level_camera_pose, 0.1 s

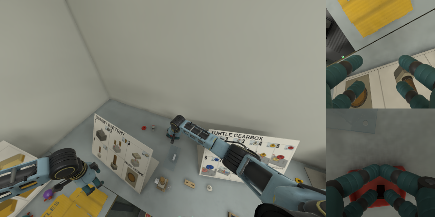R 70 701 408, -6 98 20, -96 -12 25, 0, tips 19 -7 129, 19 5 128, -19 11 130, -19 -12 131. L -307 581 114, 0 100 0, -60 0 80, 41, tips 19 29 131, 19 -29 131, -19 -28 131, -19 29 131. Base. Camera 742, 0 72 70, 100 0 0
R518675352494598520404488525000t500500500i500500500m500500500r500500500 L423645279500600500440500580041t500500500i500500500m500500500r500500500 B500500500

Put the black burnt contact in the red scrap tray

R518677352t500504498i500494497m500487494r500513494 L423645278500600500440500580042
